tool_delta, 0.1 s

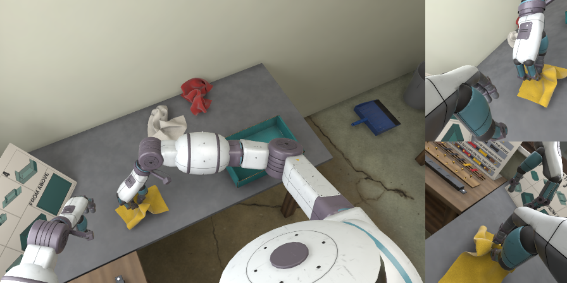R -321 1204 476, 0 100 1, -84 1 -55, 0, tips 22 52 151, 30 71 154, 6 70 153. L -463 1132 380, 0 100 0, 11 0 -99, 59, tips 21 -18 153, 30 -97 155, 6 -98 155. Base. Camera 2007, -3 85 52, 100 4 0

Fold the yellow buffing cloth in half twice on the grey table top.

R500500473500500500500t502517493i500485495m500495498 L500500500500500500501t500500500i500500500m500500500 B500500500
